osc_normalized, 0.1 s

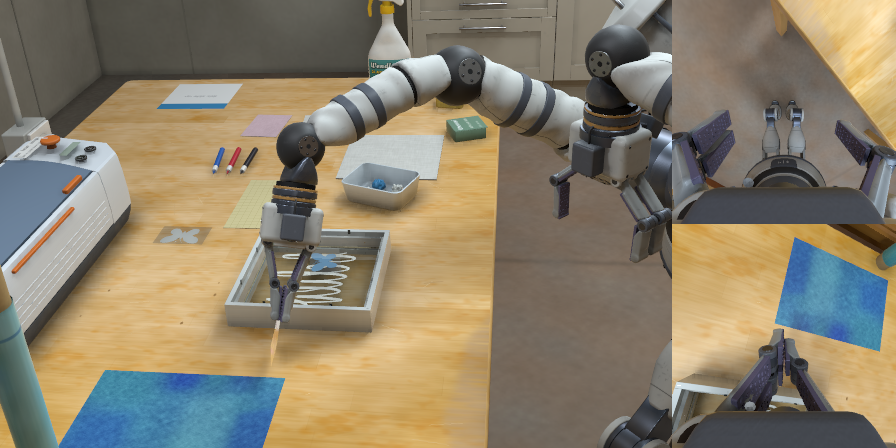R 646 -302 86, 42 27 -87, 83 -51 24, 0. L 344 -1 217, 0 0 -100, 0 -100 0, 120. Camera 1111 598 773, -47 -74 -48, -82 57 -8

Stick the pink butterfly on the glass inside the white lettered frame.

[-0.011, 0.007, 0.074, -0.019, -0.025, 0.000, 1.00, 0.000, 0.000, 0.000, 0.000, 0.000, 0.000, -1.00]
